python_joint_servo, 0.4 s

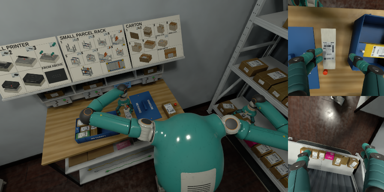R joints -42 64 66 130 -91 93 158, 199 -520 71, 0 0 -100, 87 50 0, 126, tips 0 -75 146, 12 74 147, -12 74 147. L joints 89 107 -62 127 -76 86 145, 364 364 109, -10 4 -99, -17 98 6, 68, tips 0 43 145, 12 -42 147, -12 -42 147. Torso joints 387. Base. Camera -365 265 1084, 67 -5 -74, -11 -99 -3
right.servo_j([-0.735, 1.115, 1.153, 2.268, -1.586, 1.622, 2.753])
right.gripper.move(0.126)
right.move_thumb(0.000, -0.075, 0.146)
right.move_index(0.012, 0.074, 0.147)
right.move_middle(-0.012, 0.074, 0.147)
left.servo_j([1.548, 1.861, -1.082, 2.225, -1.324, 1.505, 2.524])
left.gripper.move(0.068)
left.move_thumb(0.000, 0.043, 0.145)
left.move_index(0.012, -0.042, 0.147)
left.move_middle(-0.012, -0.042, 0.147)
torso.move(0.387)
base.move(0.000, 0.000, 0.000)

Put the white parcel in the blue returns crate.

left.servo_j([1.525, 1.773, -1.091, 2.242, -1.398, 1.473, 2.644])
